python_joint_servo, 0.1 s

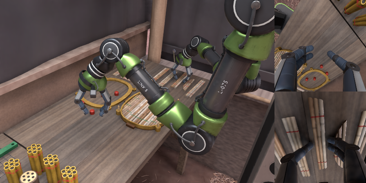R joints 46 -13 113 26 -70 138, 359 -443 16, 0 0 -100, -99 11 0, 36, tips 0 -27 145, 12 26 146, -12 26 146. L joints -5 3 125 -22 -93 -152, 492 223 168, 0 0 -100, 87 50 0, 36, tips 0 27 145, 12 -26 147, -12 -26 146. Torso joints 645. Base. Camera 91 787 675, 34 -78 -53, -90 -43 5
right.servo_j([0.801, -0.220, 1.980, 0.450, -1.222, 2.414])
right.gripper.move(0.036)
right.move_thumb(0.000, -0.027, 0.145)
right.move_index(0.012, 0.026, 0.146)
right.move_middle(-0.012, 0.026, 0.146)
left.servo_j([-0.093, 0.047, 2.174, -0.380, -1.615, -2.661])
left.gripper.move(0.036)
left.move_thumb(0.000, 0.027, 0.145)
left.move_index(0.012, -0.026, 0.147)
left.move_middle(-0.012, -0.026, 0.146)
torso.move(0.645)
base.move(0.000, 0.000, 0.000)

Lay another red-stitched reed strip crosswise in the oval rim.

right.gripper.move(0.028)
right.move_thumb(0.000, -0.023, 0.145)
right.move_index(0.012, 0.022, 0.146)
right.move_middle(-0.012, 0.022, 0.146)
left.move_thumb(0.000, 0.026, 0.145)
left.move_middle(-0.012, -0.027, 0.147)
